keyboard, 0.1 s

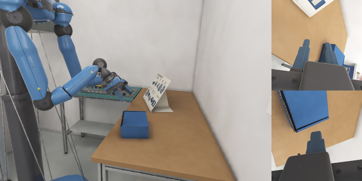R -68 283 883, 54 84 1, 84 -54 2, 0. L -32 361 1339, 73 50 -46, 14 -77 -62, 30. Base. Camera 507, 1 25 97, 100 -3 0

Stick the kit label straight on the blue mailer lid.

L> a5 r3 w9 k3 q3
